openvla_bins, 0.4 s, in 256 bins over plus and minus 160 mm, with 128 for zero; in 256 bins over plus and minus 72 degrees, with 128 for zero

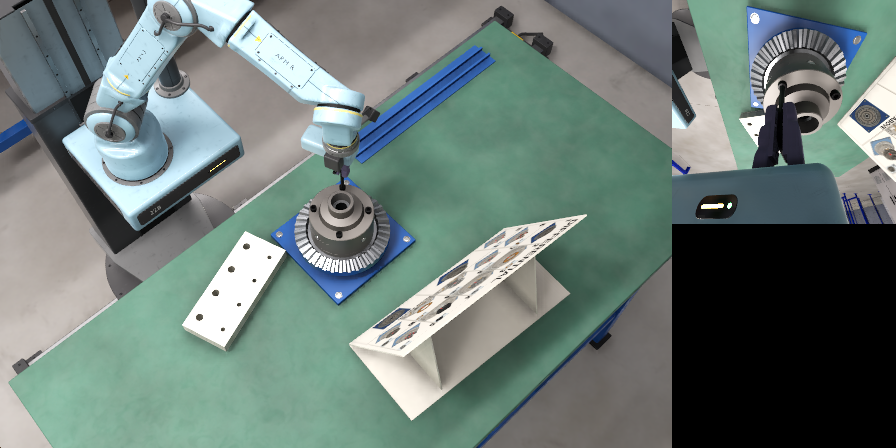R 14 -106 1518, 5 49 87, 89 37 -26, 5. Base. Camera 1453, -4 -49 -87

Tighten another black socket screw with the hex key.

128 129 127 130 154 173 0 128 128 128
